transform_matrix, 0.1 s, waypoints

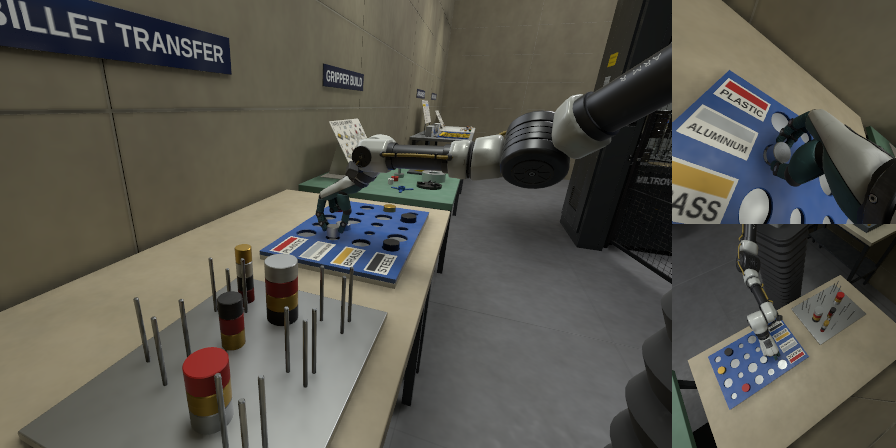R 472 -648 40, 0 0 -100, 92 -39 0, 26, tips 16 25 124, 24 66 125, 5 66 125, -10 43 56, -22 42 51. Base. Camera 406 158 339, 7 -94 -34, -100 -8 3
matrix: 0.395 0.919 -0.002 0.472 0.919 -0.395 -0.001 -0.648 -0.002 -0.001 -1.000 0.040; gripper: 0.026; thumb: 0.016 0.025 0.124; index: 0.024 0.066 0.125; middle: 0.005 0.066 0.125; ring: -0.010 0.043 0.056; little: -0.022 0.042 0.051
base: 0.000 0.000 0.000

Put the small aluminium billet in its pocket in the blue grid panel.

matrix: 0.400 0.917 -0.004 0.472 0.917 -0.400 0.005 -0.646 0.003 -0.006 -1.000 0.034; gripper: 0.010; thumb: 0.018 0.049 0.117; index: 0.022 0.055 0.122; middle: 0.006 0.054 0.120; little: -0.021 0.042 0.051
base: 0.000 0.001 0.000
